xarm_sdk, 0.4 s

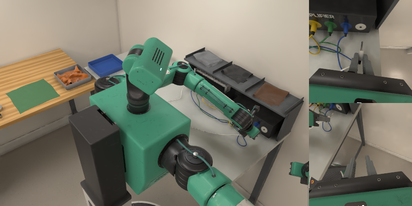R 496 -441 1009, 48 33 -81, 55 -83 -1, 26. L 626 -165 910, 57 -10 -81, -16 -99 1, 13. Base. Camera -343 -571 1891, 49 59 -64, 77 -64 0
right.set_servo_cartesian([496.0, -441.1, 1008.9, -179.0, -35.9, 33.0])
right.set_gripper_position(203)
left.set_servo_cartesian([626.0, -164.9, 910.4, 179.5, -35.6, -8.7])
left.set_gripper_position(97)
base.move(0.0, 0.0, 0.0)

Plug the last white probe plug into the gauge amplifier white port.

right.set_servo_cartesian([496.1, -441.1, 1008.8, -179.0, -35.9, 33.0])
left.set_servo_cartesian([663.5, -170.0, 893.0, 179.5, -36.3, 0.1])
left.set_gripper_position(1)
